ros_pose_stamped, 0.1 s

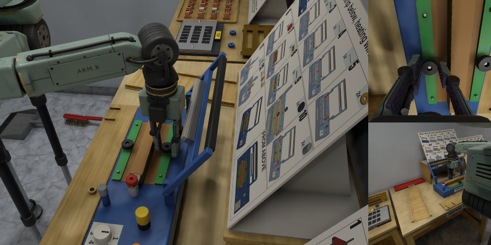R 646 -226 88, 1 -1 -100, -100 10 -1, 30. Base. Camera 793 -822 660, -13 76 -64, 99 14 -4
pose: {position: {x: 0.6463, y: -0.2265, z: 0.0880}, orientation: {x: 0.672, y: -0.740, z: 0.004, w: 0.000}}
gripper: {position: 0.0300}
base: {forward: 0.0000, left: 0.0000, turn_left: 0.000}

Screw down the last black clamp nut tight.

pose: {position: {x: 0.6462, y: -0.2264, z: 0.0879}, orientation: {x: 0.672, y: -0.741, z: 0.004, w: 0.000}}
gripper: {position: 0.0411}
base: {forward: 0.0000, left: -0.0001, turn_left: 0.000}
